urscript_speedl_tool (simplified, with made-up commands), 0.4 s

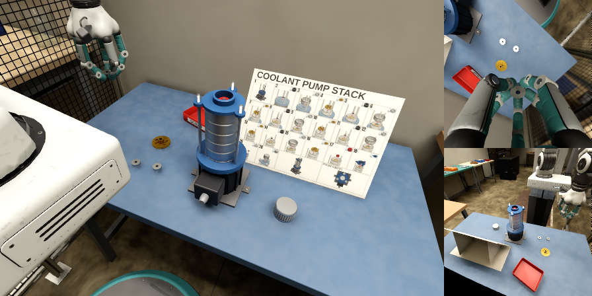R -282 280 576, 1 100 -1, -77 1 64, 21, tips 0 -19 146, 18 -6 147, 11 15 146, -11 15 146, -18 -6 146. Base. Camera 584, 2 68 73, 100 -3 0

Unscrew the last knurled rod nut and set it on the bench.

speedl(in_tool([0.022, 0.069, 0.221, 0.00, -0.01, 0.79]), a=5)
rq_move(244)
set_thumb([0.000, 0.000, 0.000])
set_index([0.000, 0.000, 0.000])
set_middle([0.000, 0.000, 0.000])
set_ring([0.000, 0.000, 0.000])
set_little([0.000, 0.000, 0.000])
set_base([0.000, 0.000, 0.000])
